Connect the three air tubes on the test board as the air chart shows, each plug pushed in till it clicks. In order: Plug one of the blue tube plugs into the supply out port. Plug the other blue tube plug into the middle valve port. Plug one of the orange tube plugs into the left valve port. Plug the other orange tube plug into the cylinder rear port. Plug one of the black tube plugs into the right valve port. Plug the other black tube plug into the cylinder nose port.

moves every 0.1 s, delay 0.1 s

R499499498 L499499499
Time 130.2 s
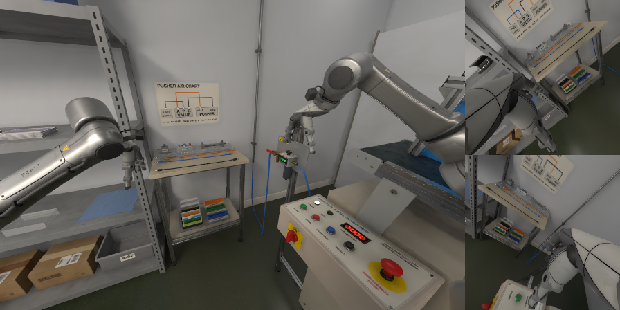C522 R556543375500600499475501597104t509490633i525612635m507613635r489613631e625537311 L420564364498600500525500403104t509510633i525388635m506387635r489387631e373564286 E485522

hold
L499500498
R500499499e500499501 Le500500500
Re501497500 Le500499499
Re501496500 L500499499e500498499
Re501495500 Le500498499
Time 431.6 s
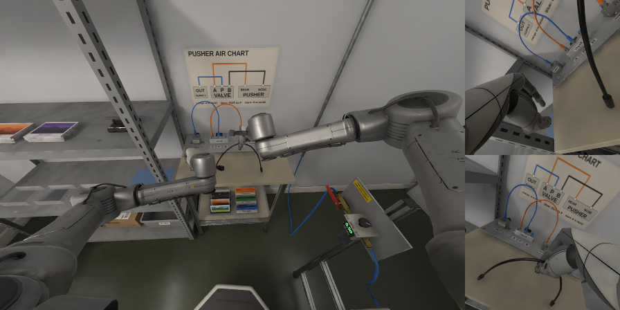C545 R509615382483598508500492600000t517544635i518555635m507548567r489546560e601545320 L452638375455588516526531409013t515470634i517429636m507453580r489457571e400608304 E503544

R497482504501504497500t502515495 L500493497511492492500
R496483504500504496500t502515495 L500495497512491492500
R495484505500504496500t502515495 L500497497512491491500
R493483506501504496500t502515495 L501497497512491491500
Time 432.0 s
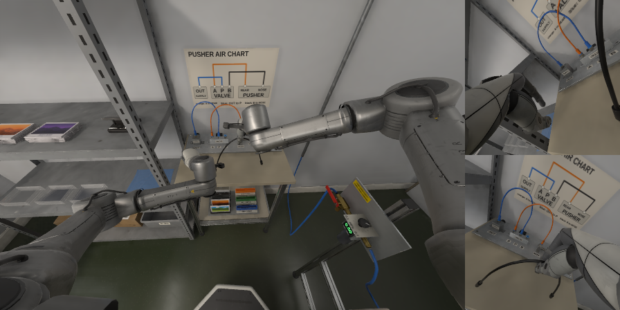C545 R508610384487599510504491599000t517544635i518555635m507548567r489546560e596540322 L452637374463589524540539417013t515470634i517429636m507453580r489457571e400612301 E503544

R491483505501504496500t502515495 L502497497513491491500
R490483505501503497500t502515495 L503497497513490490500
R489485505501503497500t502515495 L503498497513490490500e508510493
R490487504501503497500t502515495 L504498497513491491500
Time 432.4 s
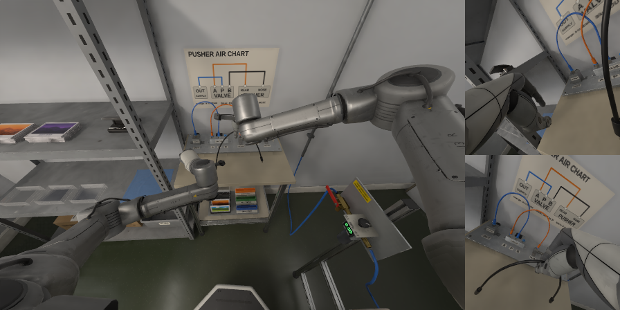C545 R504602387493599511510489599000t517544635i518555635m507548567r489546560e589535324 L453635374473589538559546434013t515470634i517429636m507453580r489457571e403618297 E503544

R490489504501503497500t502515495 L504499497513491491500e512515490
R490491503500503497500t502515495e481493503 L504499497513491490500e517521486
R491493502500503498500t502515495 L504500497513491491500e520523483
R493493501501502498500t502515495 L504500498512491491500e523522483
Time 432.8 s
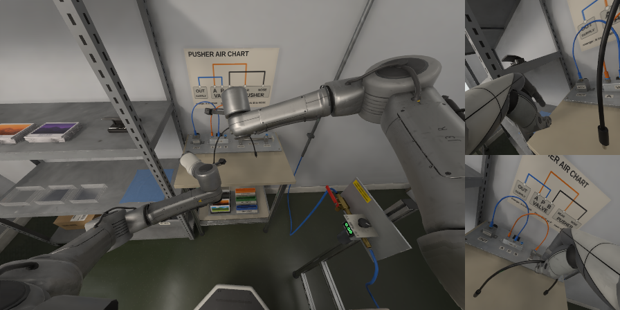C545 R500599389498599512514489598000t517544635i518555635m507548567r489546560e582532325 L454635373479584551573547452013t515470634i517429636m507453580r489457571e408624292 E503544

R494495501t502515495 L504500499512491492500e524520483
R494495502501502499500t502515495 L505501500512492492500e525518484
R493495501500502499500t502515495 L505501500511492492500e525516485
R493496501500501499500t502515495 L504501501510492493500e526515487
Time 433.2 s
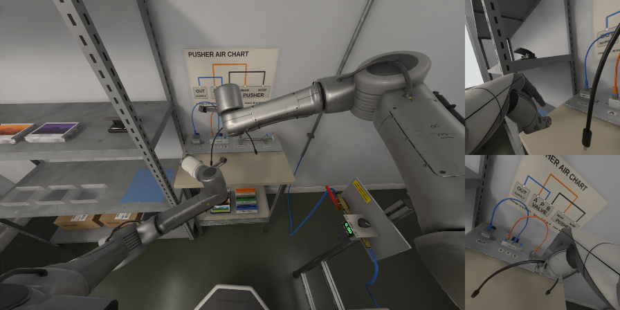C545 R497597390500599513516488598000t517544635i518555635m507548567r489546560e577530326 L456635374482577562584544469013t515470634i517429636m507453580r489457571e417633285 E503544

R494496501501501499500t502515495 L505501501510493493500e526513487
R495497500501501499500t502515495 L505501502510494493500e526511488
R495497500500501499500t502515495 L505501502509494494500
R496498500t502515495 L505502502508494494500
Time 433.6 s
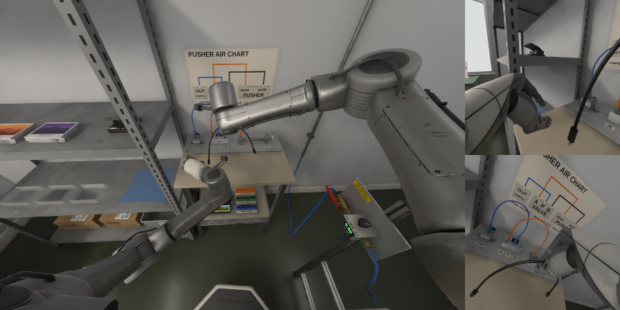C545 R494596391502599513517487598000t517544635i518555635m507548567r489546560e573530327 L458636375484570570591538484013t515470634i517429636m507453580r489457571e428639279 E503544

R496498500t502515495 L504501502508494495500
R496498499t502515495 L504501502507495495500
R496498499501501500500t502515495 L504500501506496495500
R497498499t502515495 L504500501506496496500
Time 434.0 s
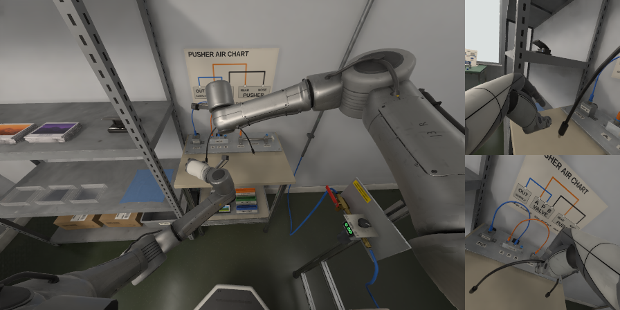C545 R493596392502599513518487598000t517544635i518555635m507548567r489546560e570530327 L459637376483563575595531495013t515470634i517429636m507453580r489457571e433640278 E503544

R498498499t502515495 L503501501505496497500
R498498499t502515495 L502501501504497497500
Rt502515495 L502500501503498497500
R499499499t502515495 L502500500
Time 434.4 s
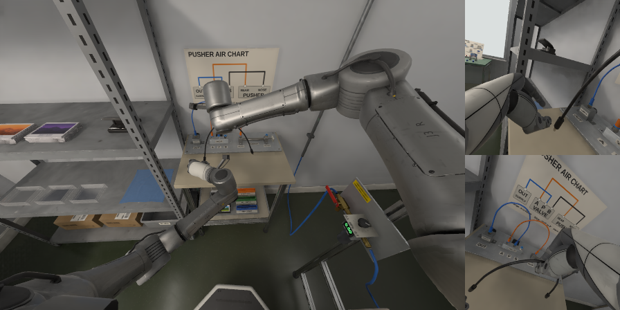C545 R491595392502599513519487597000t517544635i518555635m507548567r489546560e569530327 L460637377482559579596527502013t515470634i517429636m507453580r489457571e436640278 E503544

Rt502515495
Rt502515495 L500499499501500500500
Rt502515495
Rt502515495
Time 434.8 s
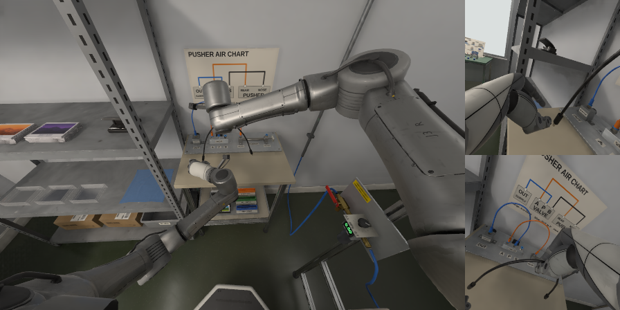C545 R491595392502599513519487597000t517544635i518555635m507548567r489546560e568530327 L460637377482558580597526503013t515470634i517429636m507453580r489457571e437640278 E503544

Rt502515495
Rt502515495
Rt502515495
Rt502515495
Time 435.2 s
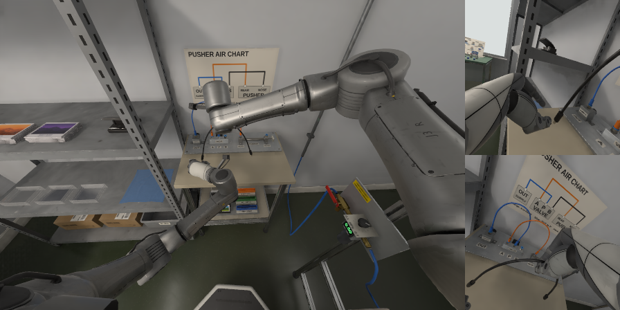C545 R491595392502599513519487597000t517544635i518555635m507548567r489546560e568530327 L460637377482558580597526503013t515470634i517429636m507453580r489457571e437640278 E503544

Rt502515495
Rt502515495
Rt502515495
Rt502515495
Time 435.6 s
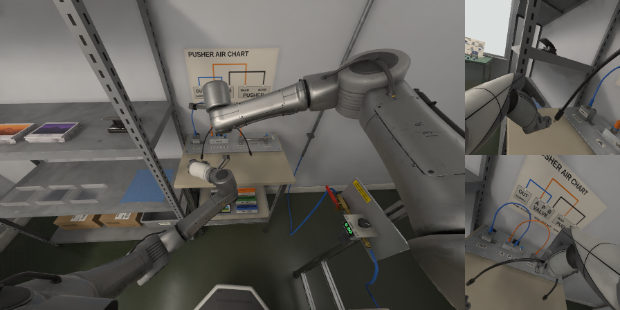C545 R491595392502599513519487597000t517544635i518555635m507548567r489546560e568530327 L460637377482558580597526503013t515470634i517429636m507453580r489457571e437640278 E503544

Rt502515495
Rt502515495
Rt502515495
Rt502515495
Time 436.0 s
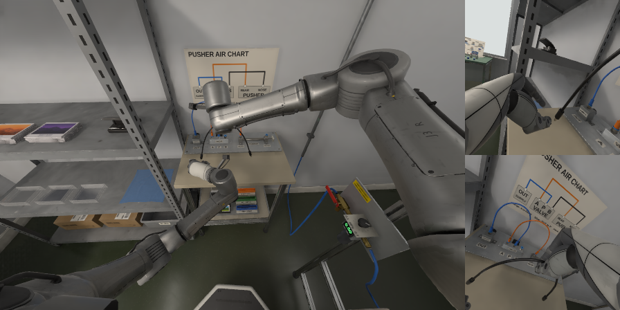C545 R491595392502599513519487597000t517544635i518555635m507548567r489546560e568530327 L460637377482558580597526503013t515470634i517429636m507453580r489457571e437640278 E503544

Rt502515495
Rt502515495
Rt502515495
Rt502515495
Rt502515495
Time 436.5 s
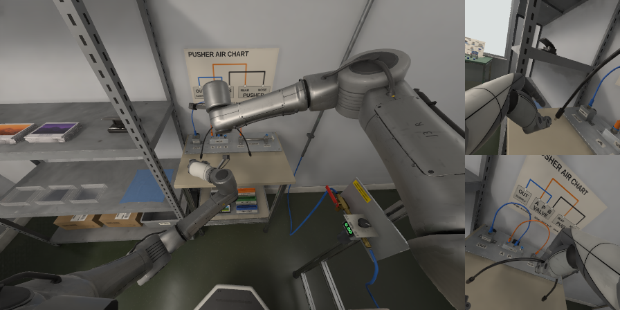C545 R491595392502599513519487597000t517544635i518555635m507548567r489546560e568530327 L460637377482558580597526503013t515470634i517429636m507453580r489457571e437640278 E503544

Rt502515495
Rt502515495
Rt502515495
Rt502515495 B501500500
Rt502515495 B503500498
Rt502515495 L501499499 B505500497
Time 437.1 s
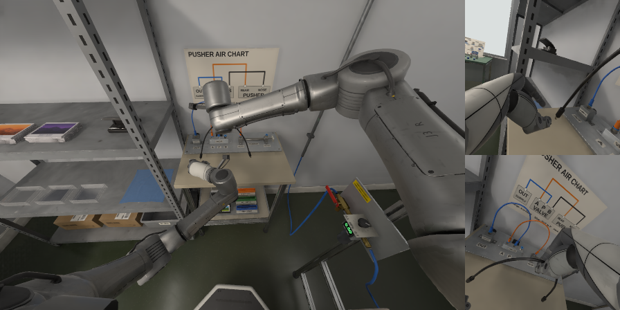C545 R491595392502599513519487597000t517544635i518555635m507548567r489546560e568530328 L460637377482558580597526503013t515470634i517429636m507453580r489457571e437640278 E503544

Rt502515495 B505500497
Rt502515495
Rt502515495 B501500500
Rt502515495 B501500500
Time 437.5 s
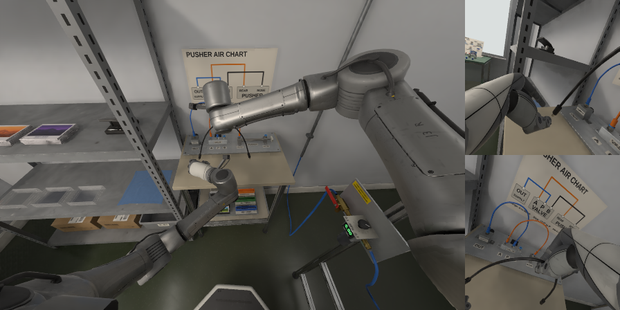C545 R491596392502599513519487597000t517544635i518555635m507548567r489546560e568530327 L460637377482558579597526503013t515470634i517429636m507453580r489457571e437640277 E503544

Rt502515495
Rt502515495 B501500499
Rt502515495 B502500499
Rt502515495 B503500499
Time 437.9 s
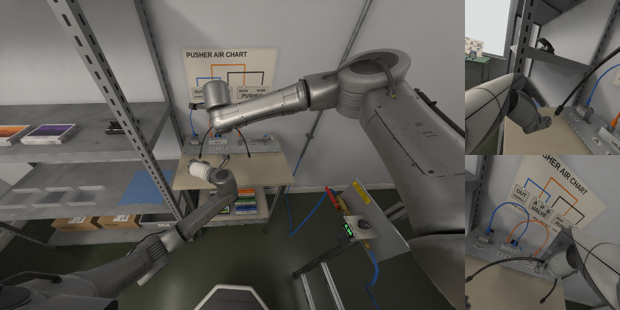C545 R491595392502599513519487597000t517544635i518555635m507548567r489546560e568530328 L461637377482558580597526503013t515470634i517429636m507453580r489457571e437640278 E503544

Rt502515495
Rt502515495 B502500499
Rt502515495 L500498498 B503500498
Rt502515495 B504500498
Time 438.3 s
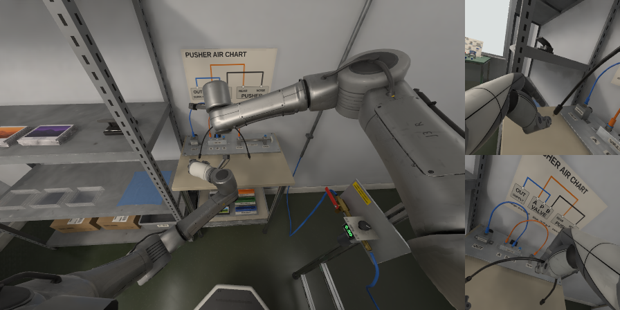C545 R491596392502599513519487597000t517544635i518555635m507548567r489546560e568530327 L461637377482558580597526503013t515470634i517429636m507453580r489457571e437640277 E503544

Rt502515495 B504500498
Rt502515495 B504500498
Rt502515495 B504500498
Rt502515495 B505500498
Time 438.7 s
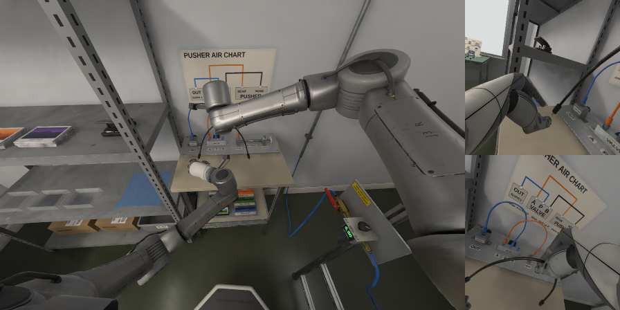C545 R491596392502599513519487597000t517544635i518555635m507548567r489546560e568530327 L460637377482558580597526503013t515470634i517429636m507453580r489457571e437640278 E503544

Rt502515495 B505500498
Rt502515495 B505500498
Rt502515495 B505500498
Rt502515495 B505500497
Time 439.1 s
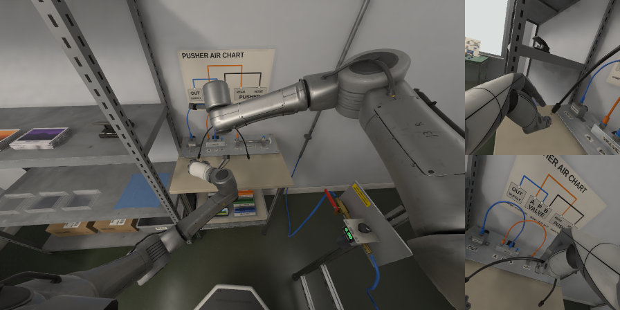C545 R491595392502599513519487597000t517544635i518555635m507548567r489546560e568530327 L460637377482558580597526503013t515470634i517429636m507453580r489457571e437640278 E503544

Rt502515495 B505500497
Rt502515495 B505500497
Rt502515495 B506500497
Rt502515495 B506500497
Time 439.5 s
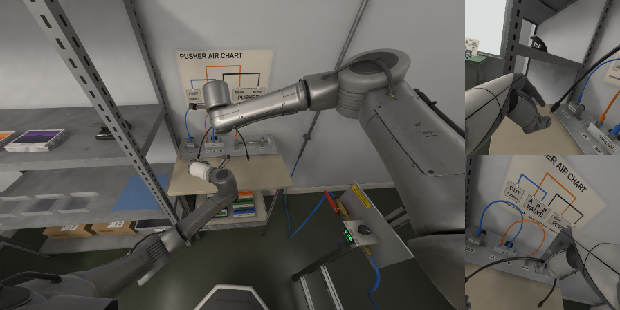C545 R491595392502599513519487597000t517544635i518555635m507548567r489546560e568530327 L460637377482558580597526503013t515470634i517429636m507453580r489457571e437640278 E503544

Rt502515495 B506500498
Rt502515495 B505500498
Rt502515495 B505500497
Rt502515495 B506500497
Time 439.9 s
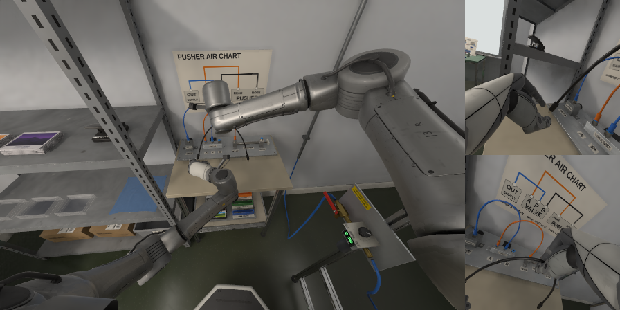C545 R491596392502599513519487597000t517544635i518555635m507548567r489546560e568530327 L460637377482558580597526503013t515470634i517429636m507453580r489457571e437640277 E503544

Rt502515495 B506500497
Rt502515495 B505500497
Rt502515495 B505500497
Rt502515495 B505500498
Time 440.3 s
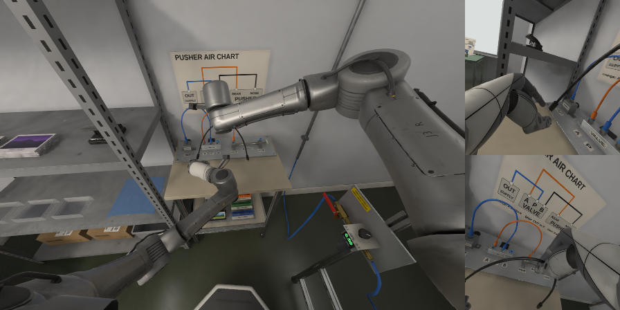C545 R491595392502599513519487597000t517544635i518555635m507548567r489546560e568530327 L460637377482558580597526503013t515470634i517429636m507453580r489457571e437640278 E503544

Rt502515495 B505500498
Rt502515495 B505500498
Rt502515495 B505500498
Rt502515495 B504500498
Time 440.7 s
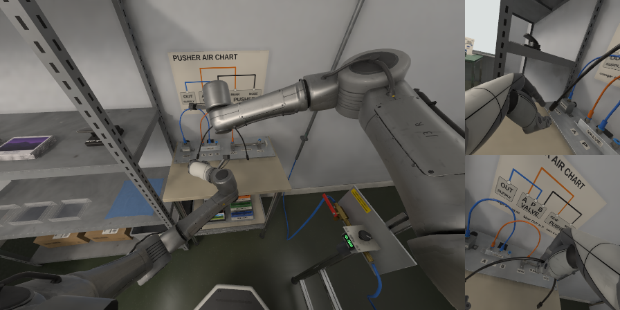C545 R491595392502599513519487597000t517544635i518555635m507548567r489546560e568530328 L460637377482558580597526503013t515470634i517429636m507453580r489457571e437640278 E503544

Rt502515495 B504500498
Rt502515495 B504500498
Rt502515495 B503500498
Rt502515495 B503500498
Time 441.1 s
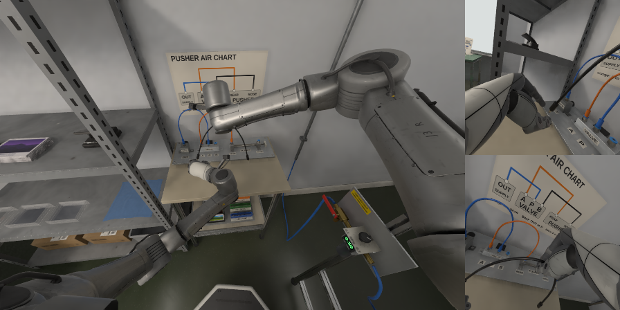C545 R491595392502599513519487597000t517544635i518555635m507548567r489546560e569530328 L460637377482558580597526503013t515470634i517429636m507453580r489457571e437640278 E503544

Rt502515495 B503500499
Rt502515495 B503500499
Rt502515495
Rt502515495 B501500499
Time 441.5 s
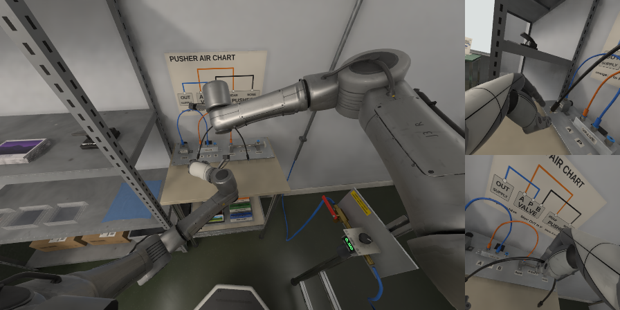C545 R491595392502599513519487597000t517544635i518555635m507548567r489546560e568530327 L460637377482558580597526503013t515470634i517429636m507453580r489457571e437640278 E503544

Rt502515495 B501500499
Rt502515495
Rt502515495
Rt502515495 B501500500
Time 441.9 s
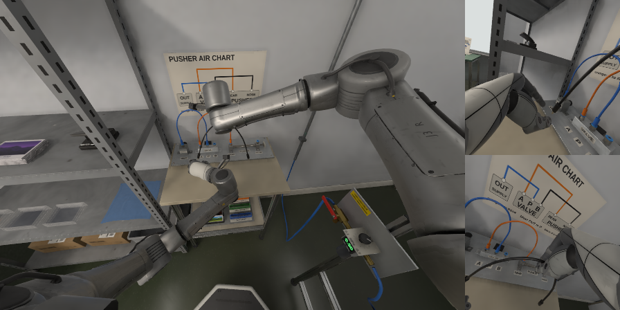C545 R491595392502599513519487597000t517544635i518555635m507548567r489546560e568530328 L460637377482558580597526503013t515470634i517429636m507453580r489457571e437640278 E503544

Rt502515495
Rt502515495
Rt502515495
Rt502515495 B501500499
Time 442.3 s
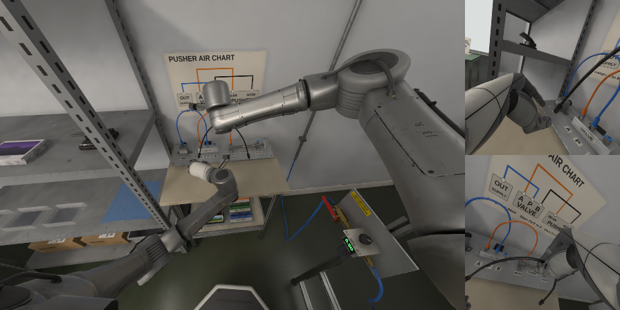C545 R491595392502599513519487597000t517544635i518555635m507548567r489546560e568530327 L460637377482558580597526503013t515470634i517429636m507453580r489457571e437640278 E503544

Rt502515495 B502500499
Rt502515495 B503500499
Rt502515495 B503500499
Rt502515495 B503500498
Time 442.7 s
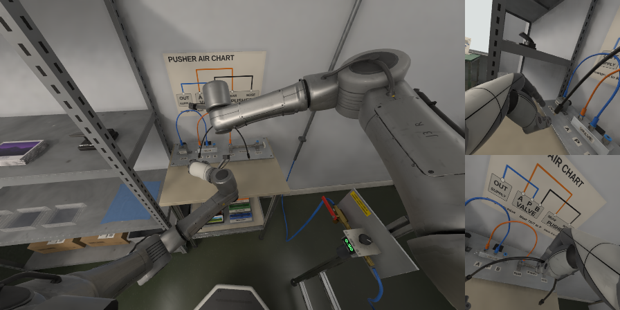C545 R491595392502599513519487597000t517544635i518555635m507548567r489546560e568530328 L460637377482558580597526503013t515470634i517429636m507453580r489457571e437640278 E503544

Rt502515495 B503500498
Rt502515495 B503500498
Rt502515495 B504500498
Rt502515495 B504500498
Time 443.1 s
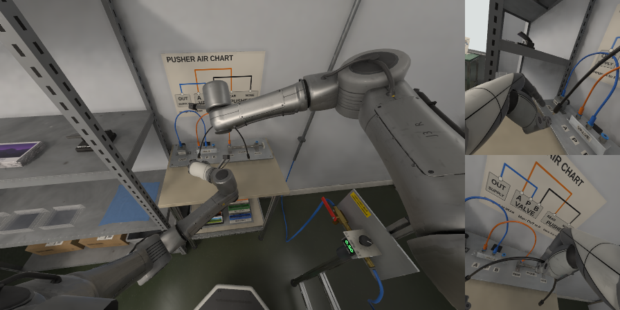C545 R491595392502599513519487597000t517544635i518555635m507548567r489546560e568530327 L460637377482558580597526503013t515470634i517429636m507453580r489457571e437640278 E503544

Rt502515495 B504500498
Rt502515495 B505500498
Rt502515495 B505500498
Rt502515495 B505500498
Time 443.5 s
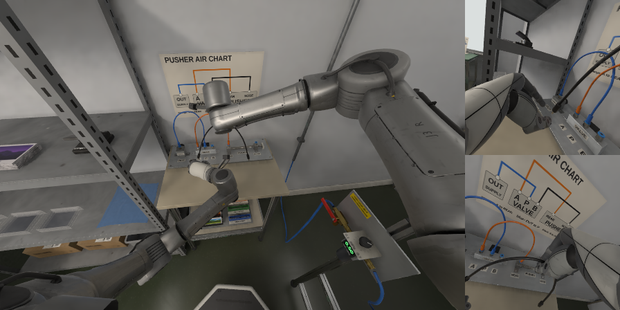C545 R491595392502599513519487597000t517544635i518555635m507548567r489546560e568530328 L460637377482558580597526503013t515470634i517429636m507453580r489457571e437640278 E503544

Rt502515495 B505500498
Rt502515495 B505500497
Rt502515495 B505500497
Rt502515495 B506500497
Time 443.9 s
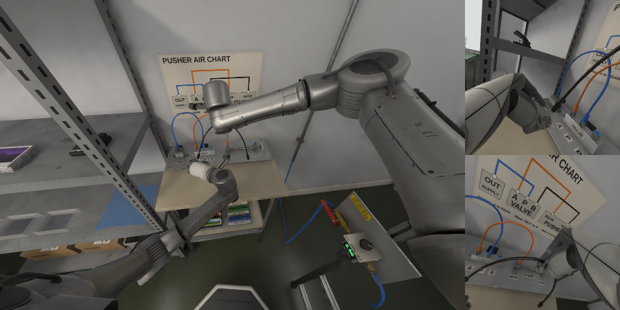C545 R491595392502599513519487597000t517544635i518555635m507548567r489546560e568530327 L460637377482558580597526503013t515470634i517429636m507453580r489457571e437640278 E503544

Rt502515495 B506500497
Rt502515495 B506500497
Rt502515495 B505500498
Rt502515495 B505500498
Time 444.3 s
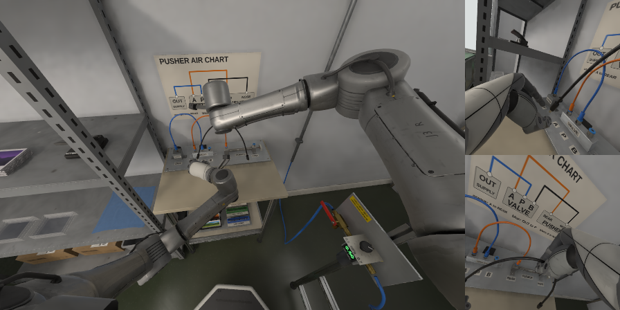C545 R491595392502599513519487597000t517544635i518555635m507548567r489546560e568530327 L460637377482558580597526503013t515470634i517429636m507453580r489457571e437640278 E503544

Rt502515495 B506500497
Rt502515495 B506500497
Rt502515495 B505500497
Rt502515495 B505500498
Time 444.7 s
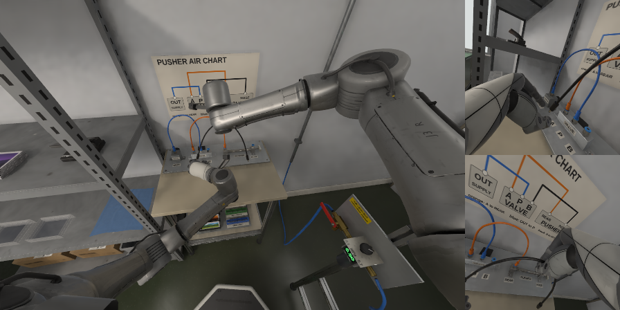C545 R491595392502599513519487597000t517544635i518555635m507548567r489546560e568530328 L460637377482558580597526503013t515470634i517429636m507453580r489457571e437640278 E503544

Rt502515495 B505500498
Rt502515495 B505500497
Rt502515495 B505500497
Rt502515495 B505500498
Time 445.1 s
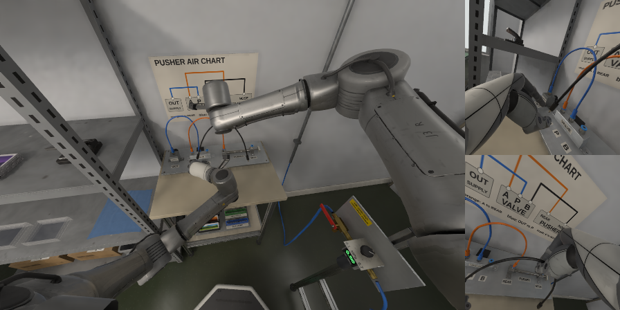C545 R491595392502599513519487597000t517544635i518555635m507548567r489546560e568530327 L461637377482558580597526503013t515470634i517429636m507453580r489457571e437640278 E503544

Rt502515495 B504500498
Rt502515495 B504500498
Rt502515495 B504500498
Rt502515495 B503500499
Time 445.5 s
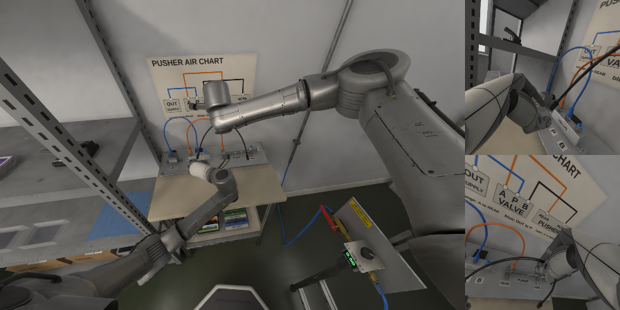C545 R491595392502599513519487597000t517544635i518555635m507548567r489546560e568530327 L460637377482558580597526503013t515470634i517429636m507453580r489457571e437640278 E503544

Rt502515495 B503500499
Rt502515495 B503500499
Rt502515495 B502500498
Rt502515495 B502500499
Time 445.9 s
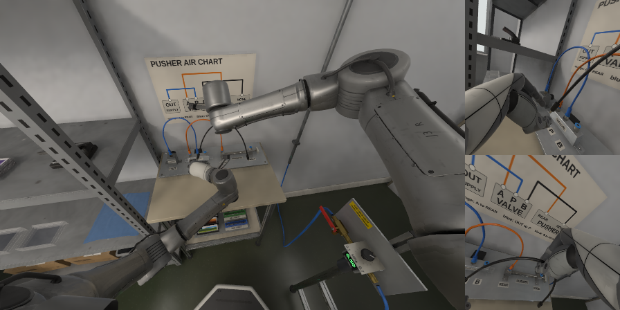C545 R491595392502599513519487597000t517544635i518555635m507548567r489546560e568530328 L460637377482558580597526503013t515470634i517429636m507453580r489457571e437640278 E503544

Rt502515495
Rt502515495 B501500499
Rt502515495
Rt502515495
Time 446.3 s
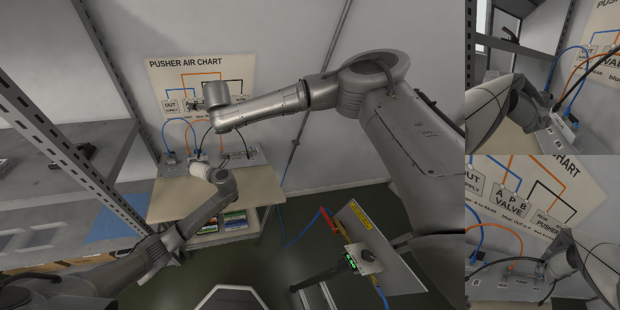C545 R491595392502599513519487597000t517544635i518555635m507548567r489546560e568530327 L460637377482558580597526503013t515470634i517429636m507453580r489457571e437640278 E503544

Rt502515495 B501500500
Rt502515495
Rt502515495 B502500499
Rt502515495 B502500499
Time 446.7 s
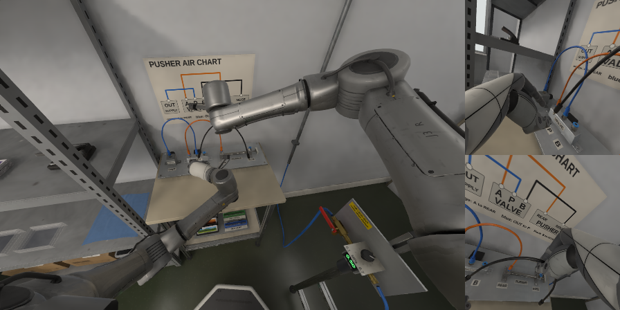C545 R491595392502599513519487597000t517544635i518555635m507548567r489546560e568530328 L460637377482558580597526503013t515470634i517429636m507453580r489457571e437640278 E503544

Rt502515495 B503500499
Rt502515495 B504500498
Rt502515495 B505500498
Rt502515495 B505500498
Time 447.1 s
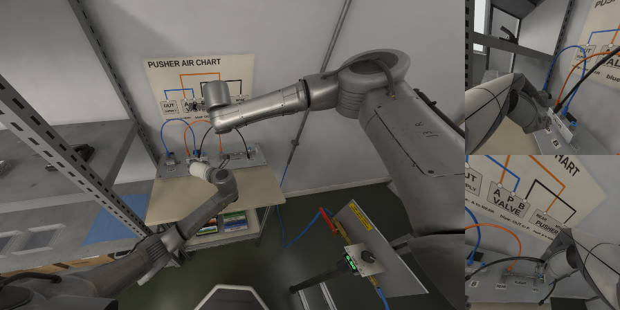C545 R491595392502599513519487597000t517544635i518555635m507548567r489546560e568530328 L460637377482558580597526503013t515470634i517429636m507453580r489457571e437640278 E503544

Rt502515495 B505500497
Rt502515495 B505500497
Rt502515495 B505500498
Rt502515495 B505500498
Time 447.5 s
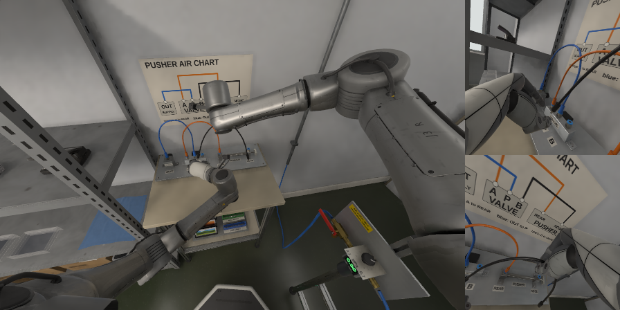C545 R491595392502599513519487597000t517544635i518555635m507548567r489546560e568530327 L460637377482558580597526503013t515470634i517429636m507453580r489457571e437640278 E503544

Rt502515495 B505500497
Rt502515495 B504500498
Rt502515495 B503500499
Rt502515495 B503500499
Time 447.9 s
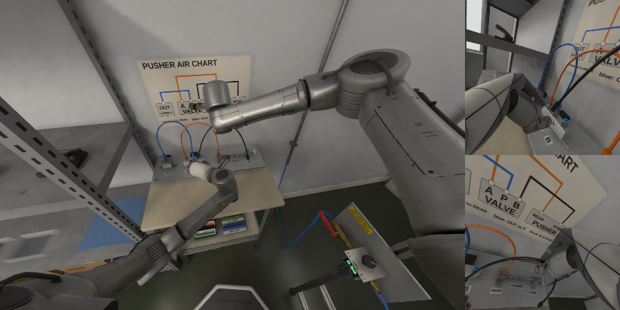C545 R491595392502599513519487597000t517544635i518555635m507548567r489546560e568530327 L460637377482558580597526503013t515470634i517429636m507453580r489457571e437640278 E503544

Rt502515495
Rt502515495
Rt502515495
Rt502515495
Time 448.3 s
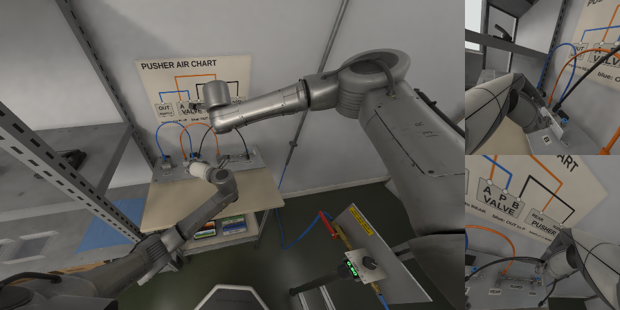C545 R491595392502599513519487597000t517544635i518555635m507548567r489546560e568530327 L460637377482558580597526503013t515470634i517429636m507453580r489457571e437640277 E503544

Rt502515495
Rt502515495
Rt502515495
Rt502515495
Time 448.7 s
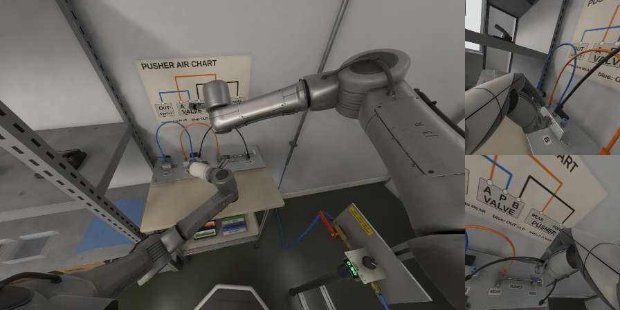C545 R491595392502599513519487597000t517544635i518555635m507548567r489546560e568530327 L460637377482558580597526503013t515470634i517429636m507453580r489457571e437640278 E503544

Rt502515495
Rt502515495
Rt502515495
Rt502515495
